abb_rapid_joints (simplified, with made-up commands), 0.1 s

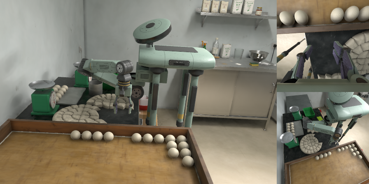R joints -11 115 -61 119 -54 101 53, 286 339 143, 1 -1 -100, 100 -5 1, 64. Torso joints 618. Base. Camera 216 1521 717, -1 -93 -36, -100 -1 6
MoveAbsJ [-11.2,115.1,-61.2,118.7,-53.7,101.0,52.6], v10, fine, tool0;
g_MoveTo 64.4;
Set_torso [617.7];
Set_base [0.0,0.0,0.0];

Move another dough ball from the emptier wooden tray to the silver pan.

MoveAbsJ [-23.7,116.0,-65.5,112.8,-56.3,100.2,45.6], v500, fine, tool0;
